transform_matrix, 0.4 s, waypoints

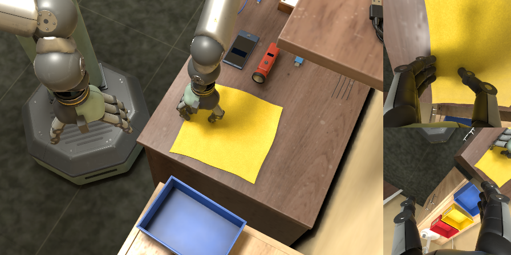R 550 103 1102, 0 0 -100, 0 100 0, 126, tips 0 -75 145, 23 74 147, 0 74 147, -23 74 147. L 452 377 820, 0 -1 -100, 65 76 -1, 43, tips 0 31 145, 23 -30 147, 0 -30 147, -23 -30 147. Camera 975 189 1927, -40 12 -91, 30 96 0
right matrix: -1.000 0.000 -0.001 0.550 0.000 1.000 -0.003 0.103 0.001 -0.003 -1.000 1.102; gripper: 0.126; thumb: 0.000 -0.075 0.145; index: 0.023 0.074 0.147; middle: 0.000 0.074 0.147; ring: -0.023 0.074 0.147
left matrix: -0.759 0.651 0.002 0.452 0.651 0.759 -0.015 0.377 -0.011 -0.010 -1.000 0.820; gripper: 0.043; thumb: 0.000 0.031 0.145; index: 0.023 -0.030 0.147; middle: 0.000 -0.030 0.147; ring: -0.023 -0.030 0.147

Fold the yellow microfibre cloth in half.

right matrix: -1.000 0.000 -0.002 0.550 0.000 1.000 -0.003 0.104 0.002 -0.003 -1.000 1.101
left matrix: -0.760 0.650 0.002 0.455 0.650 0.760 -0.015 0.379 -0.011 -0.010 -1.000 0.818; gripper: 0.036; thumb: 0.000 0.025 0.144; index: 0.023 -0.027 0.147; middle: 0.000 -0.027 0.147; ring: -0.023 -0.027 0.147
